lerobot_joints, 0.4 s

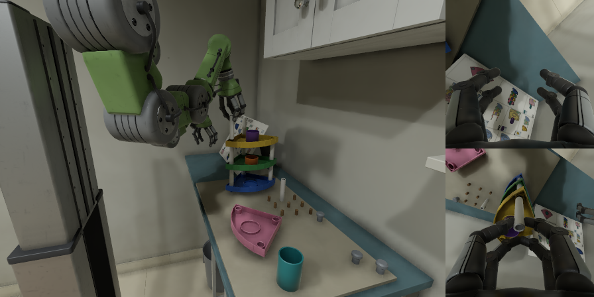R joints -56 19 61 48 110 147 56, 424 243 343, 28 13 -95, -42 91 0, 10, tips 18 -13 145, 18 13 145, -18 5 144, -18 -4 143. L joints 51 -5 35 93 125 145 24, 357 527 168, 16 14 -98, -66 75 0, 66, tips 18 41 147, 18 -41 147, -18 -41 147, -18 41 147. Torso joints 848. Base. Camera 147 -586 478, 25 92 -29, 96 -26 0
{"right_j1.pos": -56.2, "right_j2.pos": 19.0, "right_j3.pos": 61.2, "right_j4.pos": 48.2, "right_j5.pos": 110.5, "right_j6.pos": 147.4, "right_j7.pos": 56.5, "right_grip.pos": 8, "right_thumb_x.pos": 18.5, "right_thumb_y.pos": -13.1, "right_thumb_z.pos": 145.0, "right_index_x.pos": 18.4, "right_index_y.pos": 12.6, "right_index_z.pos": 145.2, "right_middle_x.pos": -18.4, "right_middle_y.pos": 4.8, "right_middle_z.pos": 143.6, "right_ring_x.pos": -18.4, "right_ring_y.pos": -4.4, "right_ring_z.pos": 143.3, "left_j1.pos": 51.2, "left_j2.pos": -4.9, "left_j3.pos": 35.0, "left_j4.pos": 93.0, "left_j5.pos": 124.8, "left_j6.pos": 144.5, "left_j7.pos": 23.9, "left_grip.pos": 52, "left_thumb_x.pos": 18.5, "left_thumb_y.pos": 41.3, "left_thumb_z.pos": 146.7, "left_index_x.pos": 18.4, "left_index_y.pos": -40.9, "left_index_z.pos": 146.6, "left_middle_x.pos": -18.4, "left_middle_y.pos": -40.9, "left_middle_z.pos": 146.7, "left_ring_x.pos": -18.4, "left_ring_y.pos": 40.6, "left_ring_z.pos": 146.7, "t1.pos": 847.5, "forward.pos": 0.0, "left.pos": 0.0, "turn_left.pos": 0.0}

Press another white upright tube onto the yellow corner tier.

{"right_j1.pos": -56.1, "right_j2.pos": 19.2, "right_j3.pos": 60.1, "right_j4.pos": 48.8, "right_j5.pos": 111.2, "right_j6.pos": 146.6, "right_j7.pos": 57.1, "right_grip.pos": 0, "right_thumb_x.pos": 18.5, "right_thumb_y.pos": 15.0, "right_thumb_z.pos": 128.9, "right_index_x.pos": 18.4, "right_index_y.pos": -27.5, "right_index_z.pos": 118.2, "right_middle_x.pos": -18.4, "right_middle_y.pos": -30.2, "right_middle_z.pos": 118.5, "right_ring_x.pos": -18.4, "right_ring_y.pos": 29.6, "right_ring_z.pos": 118.3, "left_j1.pos": 51.1, "left_j2.pos": -4.9, "left_j3.pos": 35.0, "left_j4.pos": 93.0, "left_j5.pos": 124.8, "left_j6.pos": 144.5, "left_j7.pos": 23.9, "left_grip.pos": 52, "left_thumb_x.pos": 18.5, "left_thumb_y.pos": 41.1, "left_thumb_z.pos": 146.7, "left_index_x.pos": 18.4, "left_index_y.pos": -40.9, "left_index_z.pos": 146.9, "left_middle_x.pos": -18.4, "left_middle_y.pos": -41.3, "left_middle_z.pos": 146.8, "left_ring_x.pos": -18.4, "left_ring_y.pos": 41.0, "left_ring_z.pos": 146.7, "t1.pos": 847.5, "forward.pos": 0.1, "left.pos": 0.0, "turn_left.pos": 0.0}
